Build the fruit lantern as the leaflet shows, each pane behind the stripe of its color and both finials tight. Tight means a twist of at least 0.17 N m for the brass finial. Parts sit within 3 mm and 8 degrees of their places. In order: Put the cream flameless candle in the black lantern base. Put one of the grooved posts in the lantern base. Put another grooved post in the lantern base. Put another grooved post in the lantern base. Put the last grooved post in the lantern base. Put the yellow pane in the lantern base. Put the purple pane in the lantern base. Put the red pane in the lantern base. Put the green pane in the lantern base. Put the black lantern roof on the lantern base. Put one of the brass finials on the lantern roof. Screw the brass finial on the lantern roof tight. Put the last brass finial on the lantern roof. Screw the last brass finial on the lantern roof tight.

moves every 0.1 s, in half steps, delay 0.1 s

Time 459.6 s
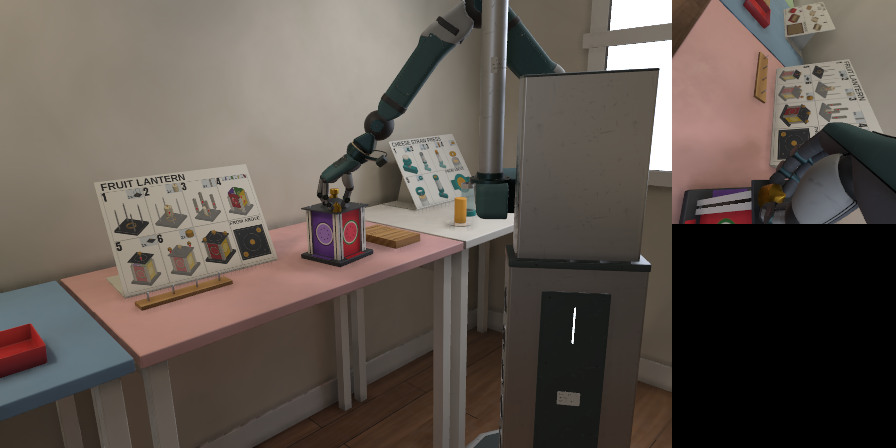C514 R496565578497597525401500490016t515529624i521560625m504561625e585449558

R498498505478530500500
R500498504478530500500t504525491i498484494
R501498506479532502500t505526491m501492497
R501498506477532503500t507527490i498484493
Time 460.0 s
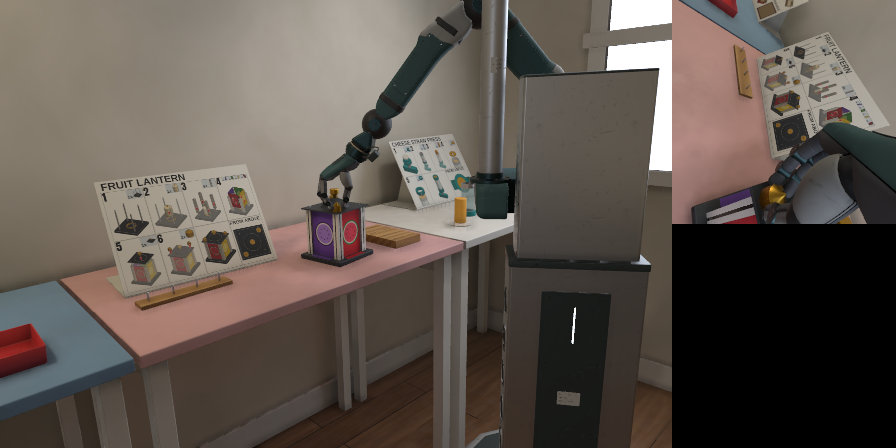C514 R496566578501600509401500511015t512530624i522559625m503561625e585450559

R501498506478532505500t508528490i498483493m501491497
R501498506479532507500
R503498505479532507500t510527490
R504498507480532508500
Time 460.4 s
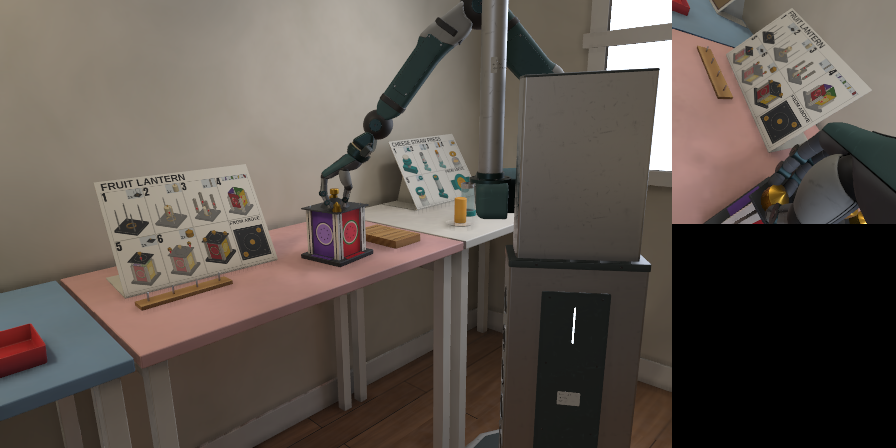C514 R496566578497600493406500534014t509530624i522559625m504561625e585450560

R504498507480530510500t512527490m501490496
R504498507482526509500
R503498505489516506500
Rt513527490i498482492
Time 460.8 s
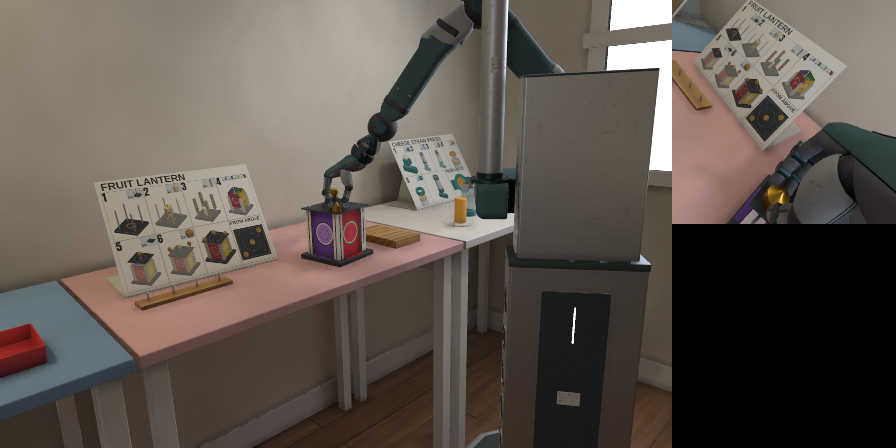C514 R496566578489598482415500552014t509531624i522559626m504561625e585450560

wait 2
Rt510520493i497486494m500492497
Rt503507498i498495498m500497499
Rt499499500i500501500m500501500
Rt500497500i500503500m500503500
Rt500496500i500505500m500505500
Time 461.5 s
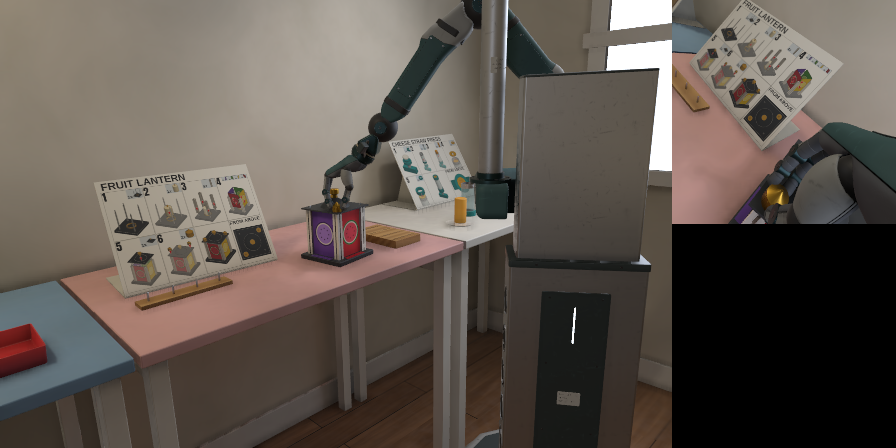C514 R497566579488597481415500553017t510529624i524560626m505562625e585449561

Rt503494500i500509499m500508500
Rt505495500i498508499m500505500
Rt504499500i498504500
hold
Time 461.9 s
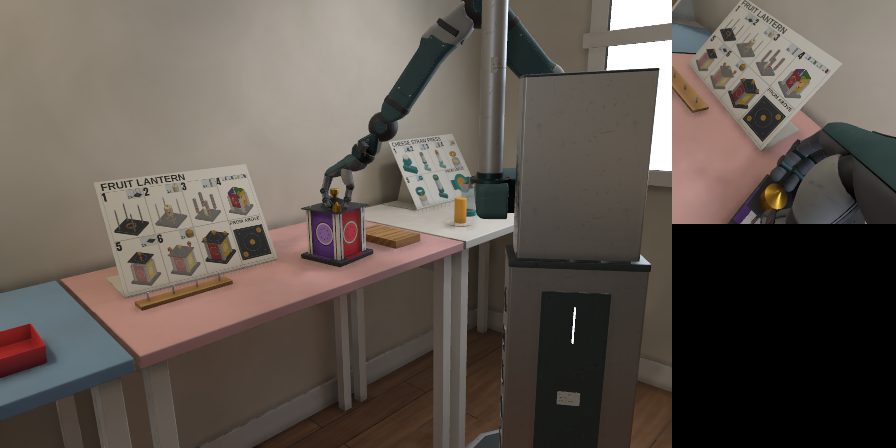C514 R497565579488597481415500553030t512523624i524568625m505569625e586449561

Ri499499500
Ri499499500
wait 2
R499498498507488496500
R498496496516476492500
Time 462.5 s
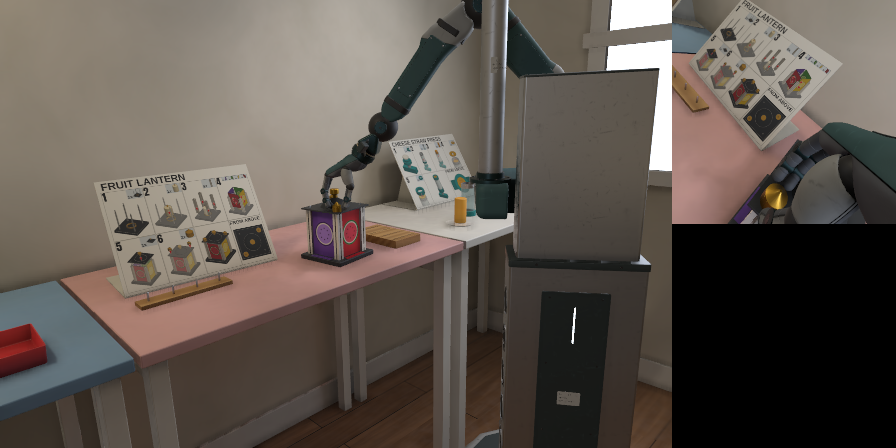C514 R497565579488598481415500552030t514524624i521569625m505569625e586449561

R497496495525462487500
R498498492532452488500
R498500492537446490500
R500500491537446492500
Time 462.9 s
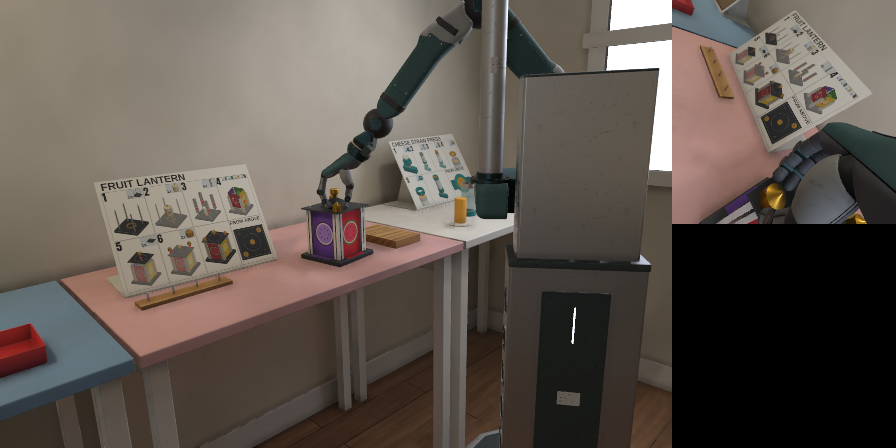C514 R497565578500600500403500525030t514524624i521569625m505569625e585450560

R501500493534450496500
R502500495531458500500
R502502495523470501500
R503504496514482502500
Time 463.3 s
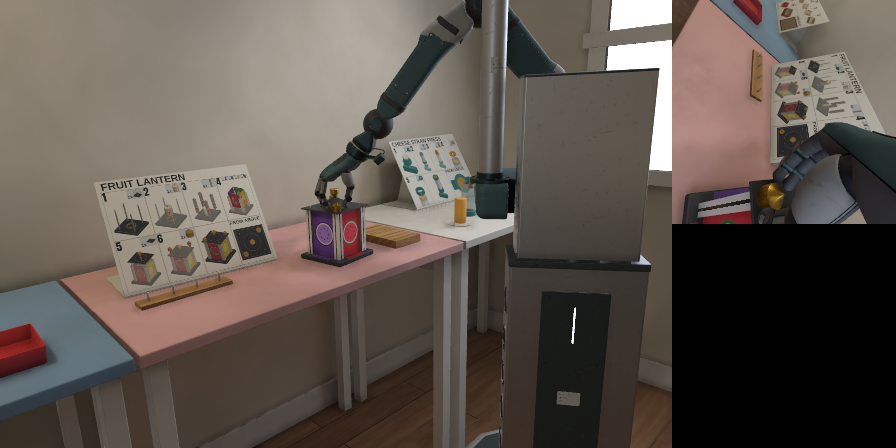C514 R496565578498597524400500491030t514524624i521569625m505569625e585449558

R501502497507492501500
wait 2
R502500499500500500500
Rt501504500i500495500m499496500
hold
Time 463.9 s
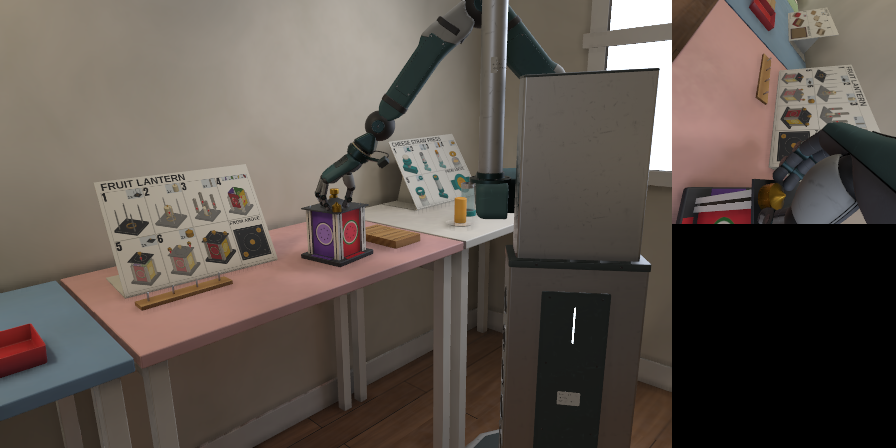C514 R497565578496596529401500485030t514524624i521569625m505569625e585449558

Ri500495500m500495500
Rt500503501i500495500m500495500
Rt500500501i500495500m500495500
Rt500498500i500500499m500495500
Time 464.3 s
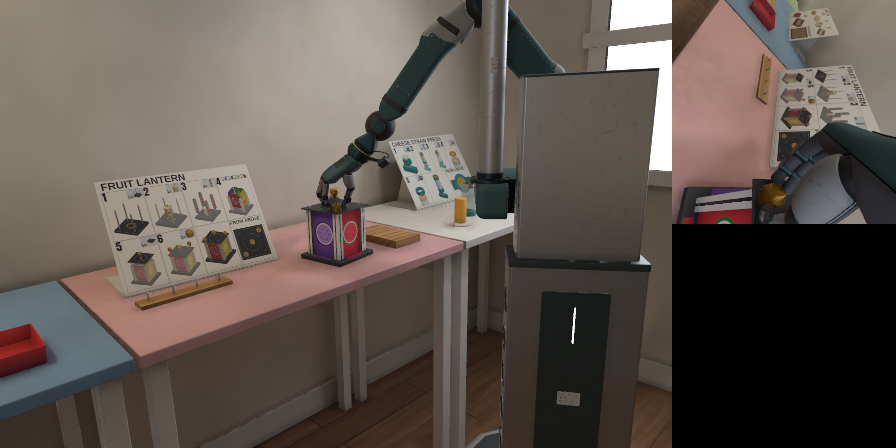C514 R497565578496596529401500485021t515528624i521563626m504564625e585449558

R500500500t501503499i500497499m500500499
Rt501509498i500495498m500500499
Rt501510498i500493499m500498499
Rt500507498i499495498
Ri499494498
hold
Rt501507499
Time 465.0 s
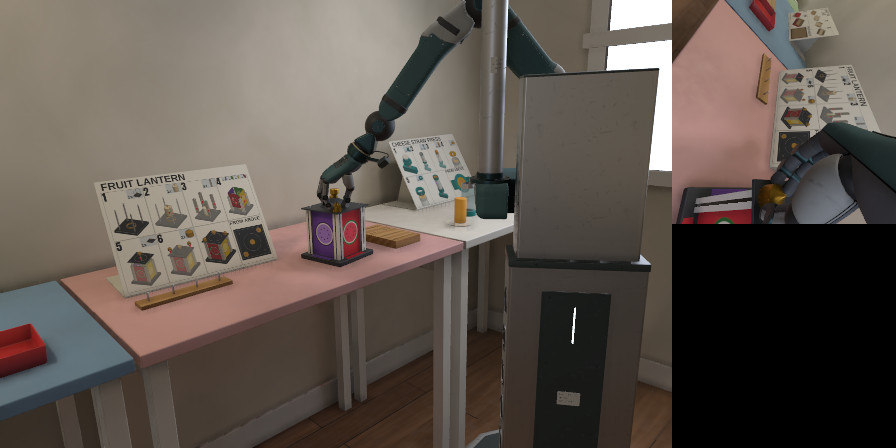C514 R497565578496596529401500485018t515528624i521562625m504562625e585449558

Rt501508499
hold
Rt501511497i500492498m501497498
R501498502497504499500t502518494i500487496m501494497
R501498502493510499500t502524492i499484494m500493497
R499498503486518498500t502523492i499483494
R499498503481526498500t503524492m500492497
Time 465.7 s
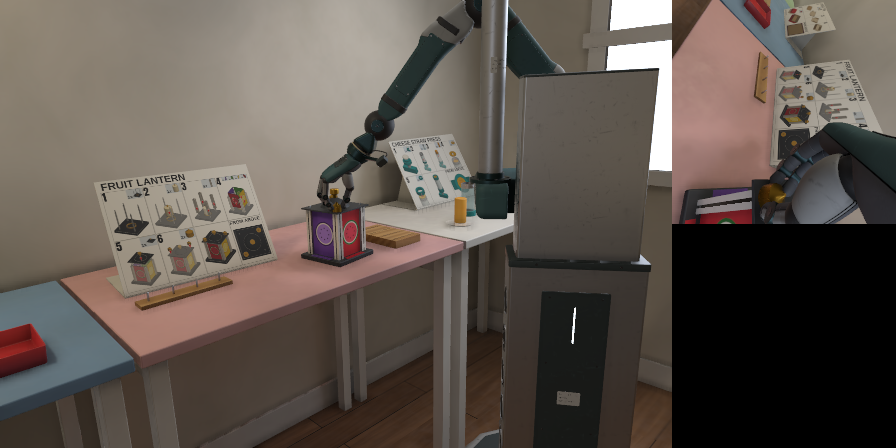C514 R497565578497597525401500489017t514530624i521561625m504562625e585449558

R498498505478530500500t504524491
R499498507478532500500t505525491i498483494
R501498506479532502500t506526490
R501498506478532505500t507528490i497482493m501491497
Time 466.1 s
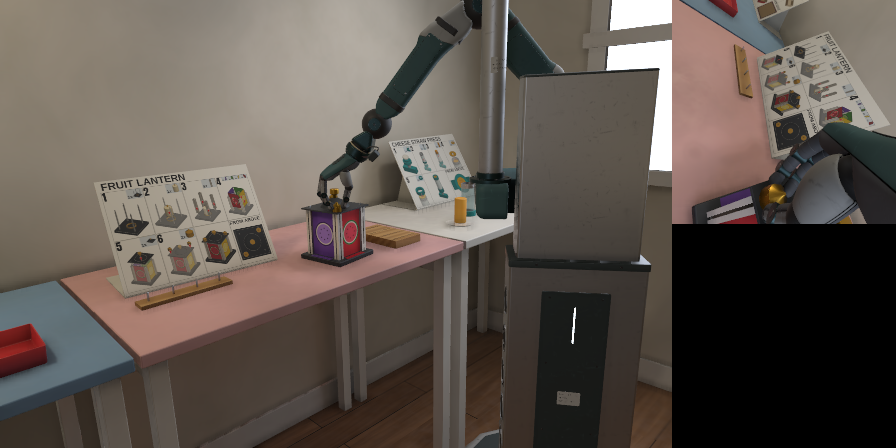C514 R496565578501600509401500511016t512530624i522560625m504561625e585450559

R501498506478532505500
R502498508479532507500
R504498507480532508500
R505498509480532508500t510528489
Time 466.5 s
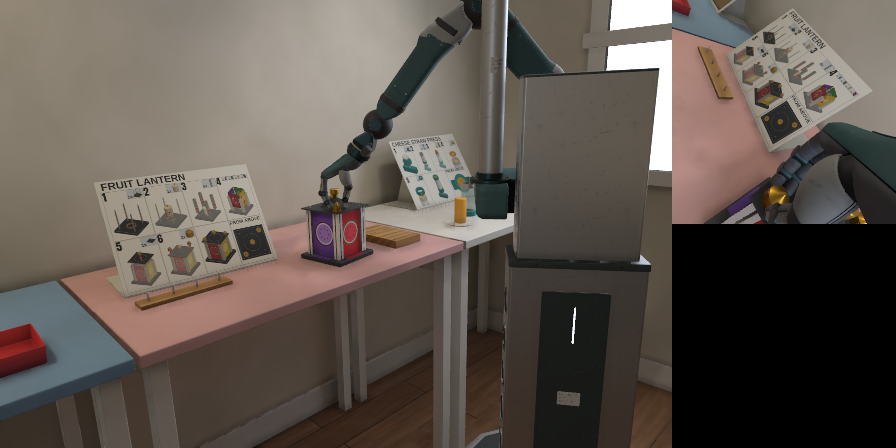C514 R496566578496600492407500537015t510530624i520559625m504562625e585450560

R505498509480530508500
R506498508482528509500t512527489m500490496
R506498508489518506500
hold
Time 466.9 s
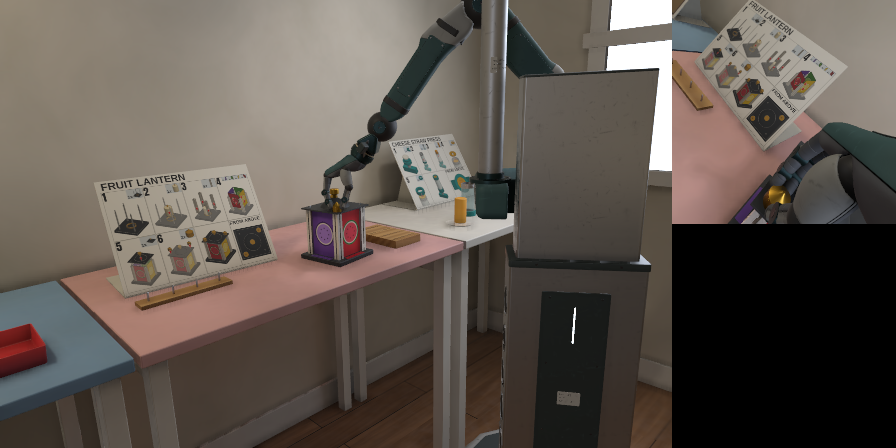C514 R496566578489598482415500552015t511531624i520560626m504562625e585449560

R503496505
hold
R504496503t509521493i500486494m500493498
Rt503507498i500495498m500498499
Rt500499500i500501500m500501500
Rt500497500i499503500m500503500
